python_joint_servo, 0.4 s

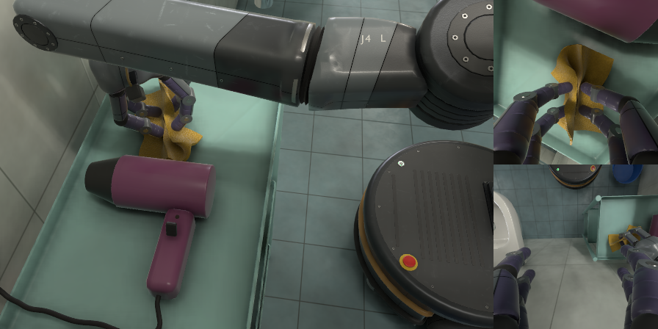R joints 109 13 -94 66 107 -98 -37, 730 -10 1101, 0 0 -100, 0 100 0, 151, tips 22 -87 176, 22 87 176, -22 87 176, -22 -87 176. L joints 71 26 -60 40 -111 101 32, 746 238 826, -19 -8 -98, 90 38 -21, 12, tips 22 17 174, 22 -15 173, -22 -16 173, -22 14 174. Torso joints 570. Camera 538 698 1356, 9 -58 -81, -99 -15 -1
right.servo_j([1.910, 0.235, -1.637, 1.148, 1.868, -1.718, -0.646])
right.gripper.move(0.151)
right.move_thumb(0.022, -0.087, 0.176)
right.move_index(0.022, 0.087, 0.176)
right.move_middle(-0.022, 0.087, 0.176)
right.move_ring(-0.022, -0.087, 0.176)
left.servo_j([1.245, 0.457, -1.048, 0.696, -1.931, 1.755, 0.564])
left.gripper.move(0.012)
left.move_thumb(0.022, 0.017, 0.174)
left.move_index(0.022, -0.015, 0.173)
left.move_middle(-0.022, -0.016, 0.173)
left.move_ring(-0.022, 0.014, 0.174)
torso.move(0.570)

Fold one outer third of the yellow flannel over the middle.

right.servo_j([1.910, 0.233, -1.637, 1.146, 1.868, -1.718, -0.647])
left.servo_j([1.245, 0.457, -1.048, 0.694, -1.931, 1.754, 0.563])
left.gripper.move(0.018)
left.move_thumb(0.022, 0.018, 0.175)
left.move_index(0.022, -0.018, 0.175)
left.move_middle(-0.022, -0.019, 0.175)
left.move_ring(-0.022, 0.017, 0.175)
